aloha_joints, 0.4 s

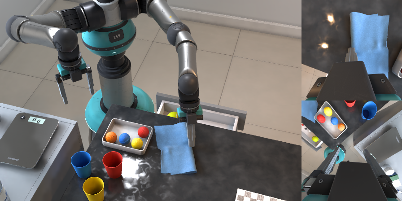R joints 136 46 -117 77 -62 104 -153, 424 -274 970, 0 0 -100, 0 -100 0, 80. L joints 92 3 -94 32 90 -70 9, 638 38 768, 33 -10 -94, -34 -94 -2, 0. Torso joints 27. Camera 1386 -457 1923, -63 29 -72, 45 89 -3
[1.612, 0.050, -1.636, 0.552, 1.569, -1.224, 0.163, 0.00, 2.372, 0.797, -2.048, 1.343, -1.078, 1.819, -2.666, 1.00, 0.027]

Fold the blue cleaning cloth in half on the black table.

[1.626, 0.045, -1.630, 0.550, 1.569, -1.239, 0.166, 0.00, 2.372, 0.798, -2.048, 1.344, -1.078, 1.819, -2.666, 1.00, 0.027]
